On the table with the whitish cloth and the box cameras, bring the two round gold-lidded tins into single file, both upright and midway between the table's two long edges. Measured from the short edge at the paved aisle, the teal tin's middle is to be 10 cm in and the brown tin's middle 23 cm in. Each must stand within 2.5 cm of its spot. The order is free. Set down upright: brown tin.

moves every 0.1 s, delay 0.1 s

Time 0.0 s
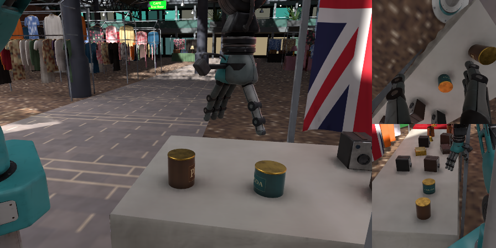C516 R523532374500600500443500582106t500436622i519562623m500562623r481562623

hold
R499500501
R498500503
R496501507
R494502511
R492502515t500501500i500499500m500499500r500499500
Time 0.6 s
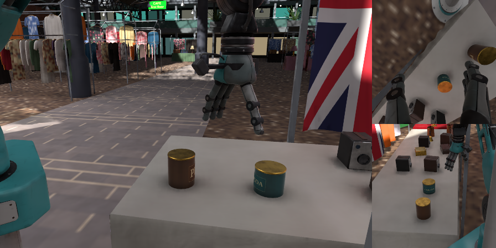C516 R522533376500600500443500582106t500436622i519562623m500562623r481562623

R490502518t500500499i500500499m500500499r500500499
R488503521t500502501i500499500m500499500r500499500
R487503524t500500499
R485505526t500501500
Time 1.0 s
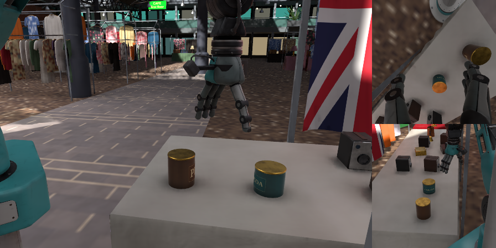C516 R517534385500600500443500582106t500437622i519562623m500562623r481562623

R484506529t500500499
R483507531
R483508531t500501500
R484509531t500501500i500499500m500499500r500499500
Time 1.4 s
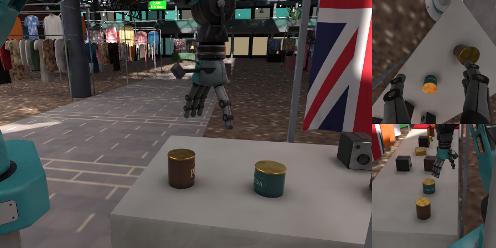C516 R510537398500600500443500582106t500438621i519561623m500561623r481561623

R483511533i500499500m500499500r500499500
R484513532
R483516530
R484519527
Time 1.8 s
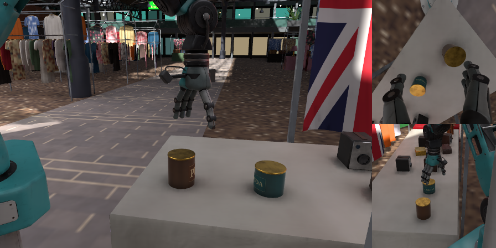C516 R502542411500600500443500582106t500439622i519560623m500560623r481560623

R486521525
R489523521i500499500m500499500r500499500
R491524517
R493524513
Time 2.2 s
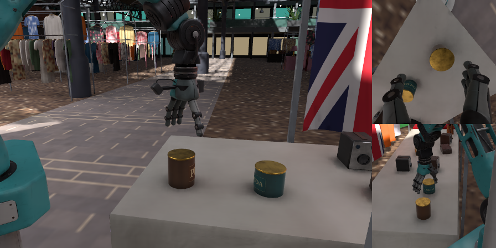C516 R498551419500600500443500582106t500439622i519560623m500560623r481560623

R495523509t500501500
R497521506
R498518503
R499513501i500499500m500499500r500499500
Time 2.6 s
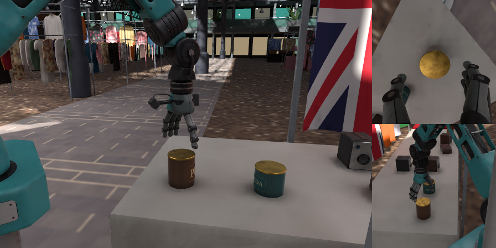C516 R496561423500600500443500582105t500440622i519559623m500559623r481559623

R500509500
R500505500
R500502500
hold
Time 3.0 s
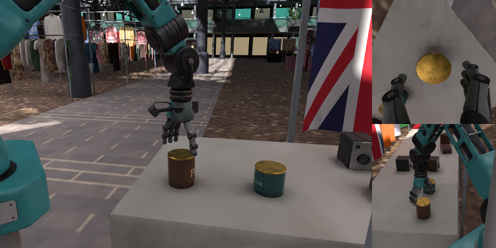C516 R496563423500600500443500582103t500440622i519558623m500558623r481558623

hold
R500503500
R500506500
R501510499
R501512499
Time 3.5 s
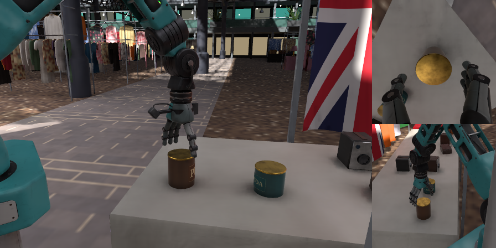C516 R496566423500600500443500582103t500440622i519558623m500558623r481558623

R501515500
R500516500
R500515500
R500514499
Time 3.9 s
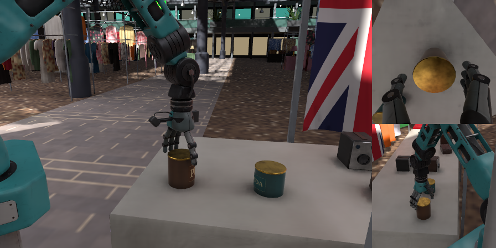C516 R496572423500600500443500582103t500440622i519558623m500558623r481558623

R500511499
R500508500
hold
hold
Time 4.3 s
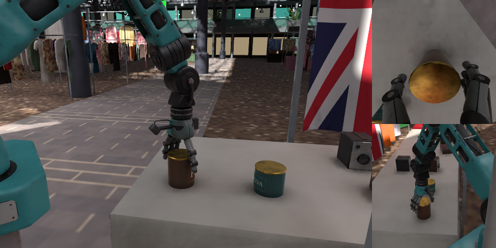C516 R496575423500600500443500582103t500440622i519558623m500558623r481558623

Rt500502500i500499500m500499500r500499500
Rt500505500i500496500m500496500r500496500
hold
Rt500504500i500496500m500496500r500496500
Rt500503500i500496500m500496500r500496500
Rt500503500i500496500m500496500r500496500
Rt500503500i500496500m500496500r500496500
Rt500503500i500496500m500496500r500496500
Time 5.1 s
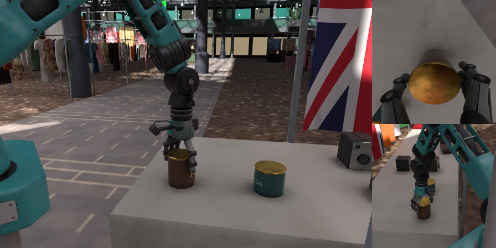C516 R496575423500600500443500582085t500449622i519548624m500548624r481548624

Rt500503500i500496500m500496500r500496500
Rt500503500i500496500m500496500r500496500
Rt500503500i500496500m500496500r500496500
Rt500503500i500496500m500496500r500496500
Rt500503500i500496500m500496500r500496500
Rt500504500i500496500m500496500r500496500
Rt500504500i500496500m500501500r500496500
Rt500504500i500496500m500501500r500496500
Rt500504500i500496500r500496500
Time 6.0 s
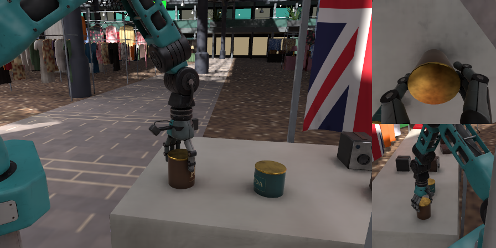C516 R496575423500600500443500582075t500455622i519540623m500544623r481540623

Rt500504500i500496500r500496500
Rt500504500i500496500r500496500
Rt500499500i500500499r500501500
Rt500508500i500497500m500497500r500497500
Rt500517499i500493499m500492500r500492499
Rt500524498i500489500m500488500r500488499
Rt500522498i500488499r500488499
Rt500522497i500486499m500487500r500486499
Ri500487499
Rt500522497
hold
R500498500
R501496500
